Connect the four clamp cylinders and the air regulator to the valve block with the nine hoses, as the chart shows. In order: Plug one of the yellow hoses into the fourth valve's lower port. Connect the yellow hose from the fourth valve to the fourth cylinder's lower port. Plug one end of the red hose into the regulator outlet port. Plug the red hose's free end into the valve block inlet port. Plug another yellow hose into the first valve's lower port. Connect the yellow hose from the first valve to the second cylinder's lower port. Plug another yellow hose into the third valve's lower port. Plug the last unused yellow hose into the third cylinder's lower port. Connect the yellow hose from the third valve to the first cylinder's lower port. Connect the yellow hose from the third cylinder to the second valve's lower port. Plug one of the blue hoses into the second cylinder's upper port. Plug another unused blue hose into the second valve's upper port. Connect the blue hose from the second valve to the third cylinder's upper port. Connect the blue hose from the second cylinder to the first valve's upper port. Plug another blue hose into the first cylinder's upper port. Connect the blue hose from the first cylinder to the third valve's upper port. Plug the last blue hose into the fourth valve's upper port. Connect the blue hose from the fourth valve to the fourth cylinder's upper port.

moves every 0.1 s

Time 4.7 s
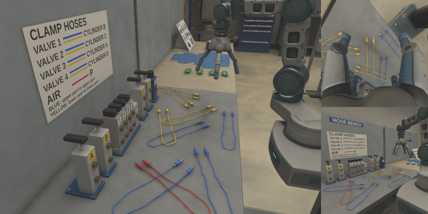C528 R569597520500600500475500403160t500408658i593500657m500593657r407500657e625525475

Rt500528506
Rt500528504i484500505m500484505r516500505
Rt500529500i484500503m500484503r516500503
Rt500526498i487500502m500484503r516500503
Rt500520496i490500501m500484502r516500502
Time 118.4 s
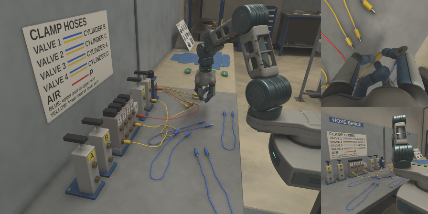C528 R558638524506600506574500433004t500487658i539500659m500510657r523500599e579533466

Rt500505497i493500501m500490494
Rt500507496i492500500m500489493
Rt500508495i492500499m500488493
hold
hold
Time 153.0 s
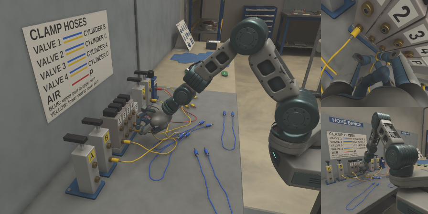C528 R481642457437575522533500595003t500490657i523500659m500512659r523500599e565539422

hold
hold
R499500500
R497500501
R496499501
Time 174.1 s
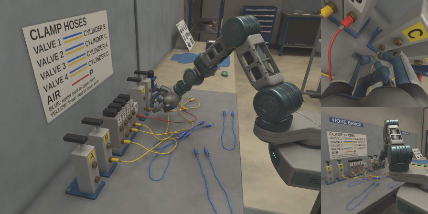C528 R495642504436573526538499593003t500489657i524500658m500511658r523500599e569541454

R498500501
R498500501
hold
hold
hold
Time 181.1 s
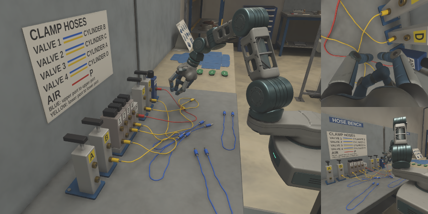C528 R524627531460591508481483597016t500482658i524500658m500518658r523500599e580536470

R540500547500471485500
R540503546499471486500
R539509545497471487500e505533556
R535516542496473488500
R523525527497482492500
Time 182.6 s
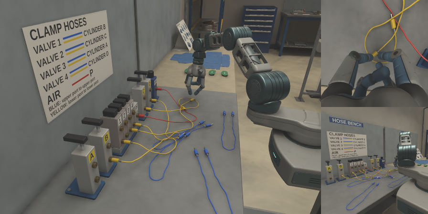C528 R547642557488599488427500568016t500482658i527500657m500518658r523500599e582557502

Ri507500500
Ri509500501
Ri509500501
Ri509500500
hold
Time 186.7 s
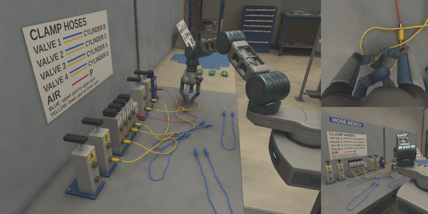C528 R541651549494599484406500534005t500489657i541500657m500513658r523500599e575561501

hold
R500500500
hold
hold
Rt500497500m500502500
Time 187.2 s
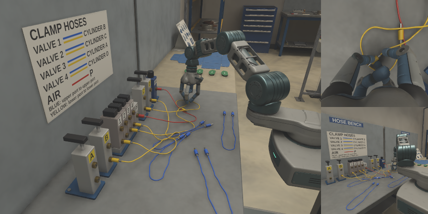C528 R541651549494599484406500534005t500489657i541500657m500513658r523500599e575561501

hold
Rt500497500m500502500
Rt500497500m500502500
Rt500496500m500502500
Rm500502500
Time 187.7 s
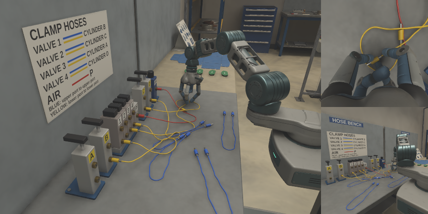C528 R541651549494599484406500534013t500483657i541500657m500515658r523500599e575561501

Rm500502500
Rm500502500
Rm500502500
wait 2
R500500501498502501500m500500499
R500501501497505502500
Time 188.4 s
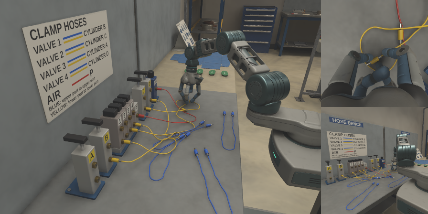C528 R540651549493598483406500535017t500482657i541500657m500518658r523500599e575561501

R502502502495509503500
R502502501493511504500
R502502502493512504500
R502502502492512504500
R502501501493510503500
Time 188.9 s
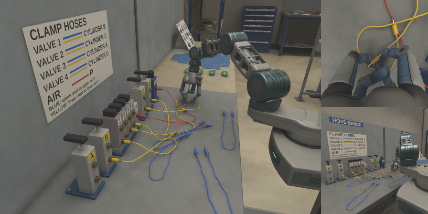C528 R541652550484596475415500552017t500482657i541500657m500518657r523500599e582564510

R503501502494508503500
R504501503
R505500507
R506500510
R507500511
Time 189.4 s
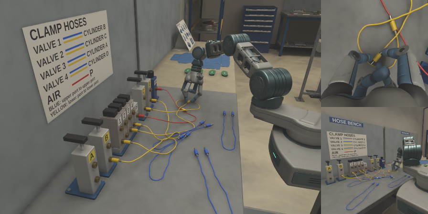C528 R543652553480594471419501558017t500482657i541500657m500518657r523500599e587567516

R507500508
R505499506
R501493503503501498500
R500486501506501496500
R498481497508500494500
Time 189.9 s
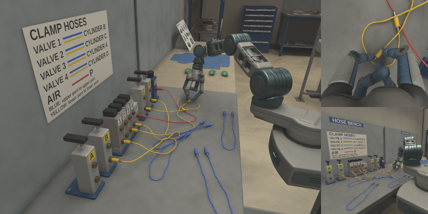C528 R545649556482595475419500559017t500482657i541500657m500518657r523500599e587565515

R499482498508500494500e482485469
R500489499505500496500e488494479
Re495498490
hold
hold
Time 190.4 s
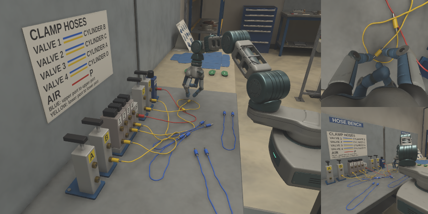C528 R545645555487598482419500559017t500482657i541500657m500518657r523500599e582561507

R499499500
hold
hold
R500487499
R499475499500503499500
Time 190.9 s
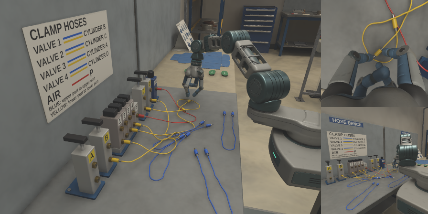C528 R545643555488598482419500559017t500482657i541500657m500518657r523500599e582561507

R499470498500515496500
R498474497499528493500
R497482495499535492500
R497491496499537493500
R496496495499538493500
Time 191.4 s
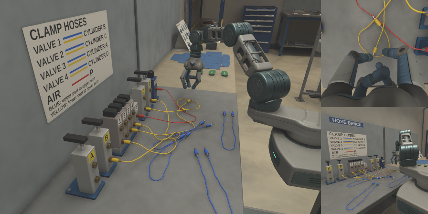C528 R544632554491599486456508589017t500482657i541500657m500518657r523500599e582552502

R497497496499538493500
R497498496500538493500
R497499496501538494500
R496499495501538494500
R496498496501538494500
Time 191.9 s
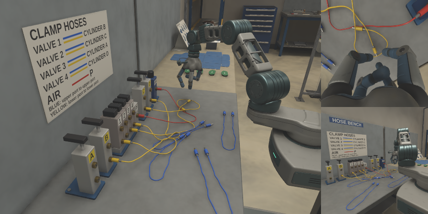C528 R542631552494599492525510596017t500482657i541500657m500518657r523500599e578549496

R496499496501538495500
R497500496502538496500
R497499495502538496500
R497499496502538496500
R496499496503538496500e489502488
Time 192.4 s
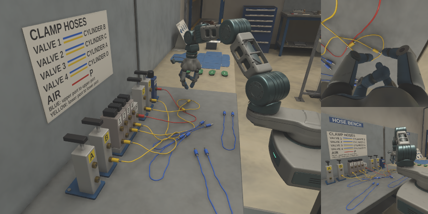C528 R540630550498600497582503557017t500482657i541500657m500518657r523500599e575548490

R497500496503538497500
R496500495503538497500
R497500496504538498500
R496501496504538498500
R496502495504538499500
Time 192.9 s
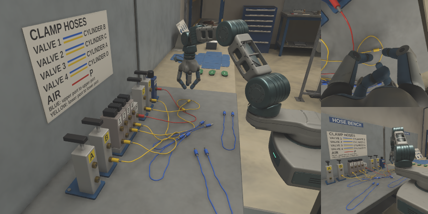C528 R539631548502600502600498491017t500482657i541500657m500518657r523500599e570548485

R497506496505538499500
R497511496505536499500
R497519496504528500500
R499526498502518500500
R500525500501508500500
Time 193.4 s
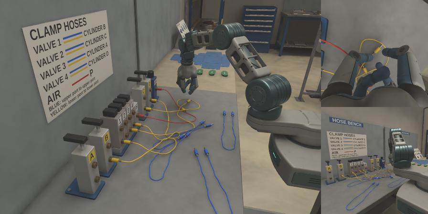C528 R538638546506600507580500439017t500482657i541500657m500518657r523500599e567551482

R500519500
R500509499
hold
hold
R500505501500498500500
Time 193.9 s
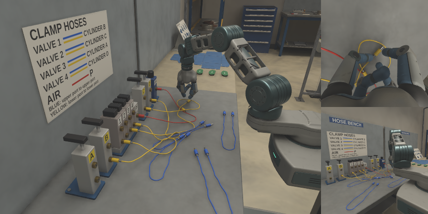C528 R538643546506600507579500438017t500482657i541500657m500518657r523500599e566553482

R500511501500497500500
R500516501500496500500
R500516500
R500514500500498500500
R500509500
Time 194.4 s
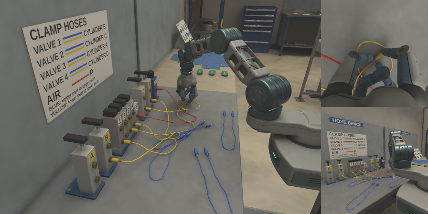C528 R538650547506600507582500442017t500482657i541500657m500518657r523500599e565556484

R500506500
hold
R500502499
hold
hold
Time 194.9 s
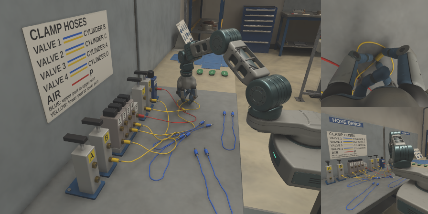C528 R538652546506600508582500442017t500482657i542500657m500518657r523500599e565556484

Rt500507500i499500501m500494500
Ri498500501
Rt500505500m500494500
R500501500m500493499
Rt500502500i498500500m500492498
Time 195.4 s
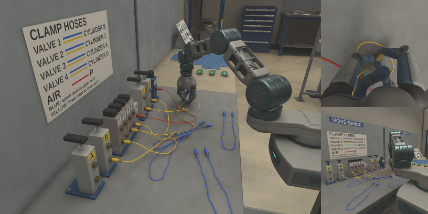C528 R538652546506600508582500442006t500487658i541500658m500512658r523500599e565556484

Rt500503499i498500499m500491497
Rt500505498m500489495
Rt500506498i498500498m500488494
Rt500507497m500488493
Rt500509495i498500498
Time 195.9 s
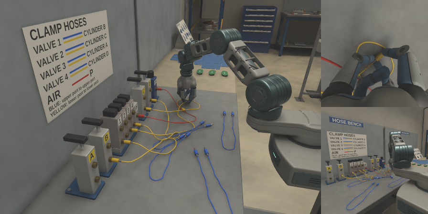C528 R538652546506600508582500442003t500487659i541500657m500509658r523500599e565556484

hold
hold
hold
R500500500t500501499i500500502m500496497
R500498500i497500502m500494496
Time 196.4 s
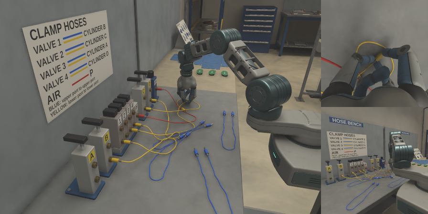C528 R538652546506600507582500442003t500487658i540500656m500510658r523500599e565556484

R500496500t500502499i496500502m500492495
R500492500t500505498i497500502m500490494
R500480500t500507498i499500502m500489494
R500470500t500508497i502500500m500488493
R500471500
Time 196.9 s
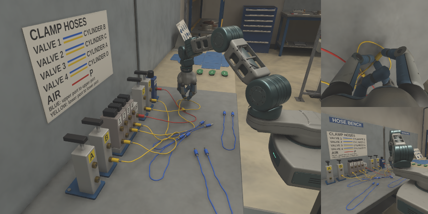C528 R538644546505600507582500442003t500487659i539500659m500509656r523500599e566553483

R500479500
R500489500
hold
hold
hold
Rt500503498i492500500m500497499
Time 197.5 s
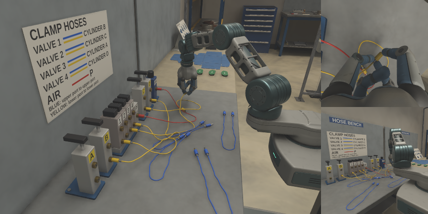C528 R538638546506600507582500442003t500487659i540500658m500509656r523500599e567551482

Rt500504497m500495499
Rt500505496m500494498
Rt500506496i493500501m500490497
Rt500507497i493500501m500488494
Ri493500501m500487493
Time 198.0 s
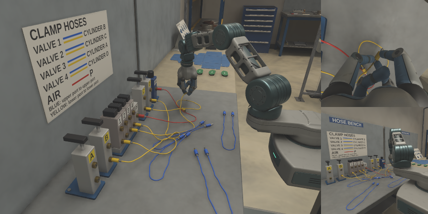C528 R538638546506600507582500442003t500488657i531500659m500510659r523500599e567551482

hold
hold
hold
R500486500500500501500
R499472496500499501500
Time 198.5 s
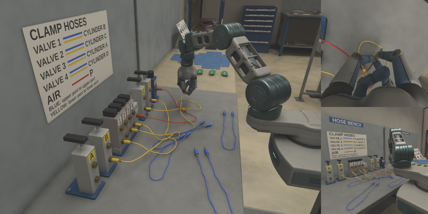C528 R537637546505600507582500442003t500487658i527500660m500509658r523500599e567550481

R494466478500493503500
R486468458500486505500
R481476445501482506500
R479485440502480506500
R479491438502480506500t500502500i499500498m500498498e509482448
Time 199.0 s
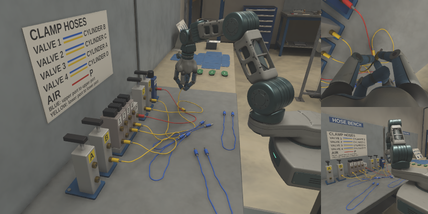C528 R530623525494599510593509464003t500487658i526500660m500509658r523500599e572537461

R478493438503479506500t500503500m500499498
R478495437504479507500t500505499i499500498m500499498
R479496438504480507500t500506497i498500497m500497497
R479497438504480506500i498500498m500493495
R478498438505479506500t500504496i498500499m500488493
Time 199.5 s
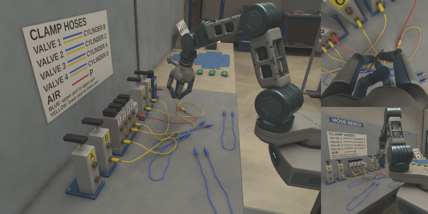C528 R518620492479597512598521502004t500489658i524500657m500512658r523500599e578530436

R478500438506480506500
R479501438507480506500
R478502437508480506500t500500501i500500501m500495499
R478503438509481506500t500500502i501500502m500493499
R478504438509481505500t500501502
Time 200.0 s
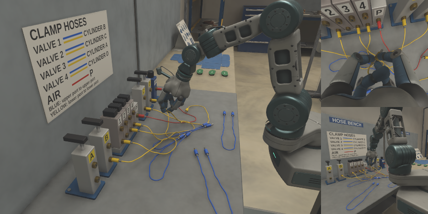C528 R506621460463592515587528540004t500486659i524500658m500510657r523500599e584527417

R478504438509481505500t500504500m500492498
R478506438510481506500t500506498m500490496
R479507438511482506500t500508495i499500499m500490494
R479508438512482505500
R478509438512482505500
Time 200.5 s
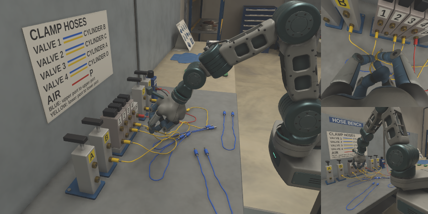C528 R494624427450585517566525571003t500487659i524500658m500509658r523500599e585527403

R478510438512483506500t500501499m500498498e490510470
R479510438513483506500t500502498
R479511438514483505500t500503497m500497498
R478513440514484505500t500505496m500495496
R478519443513486505500t500506497m500494496
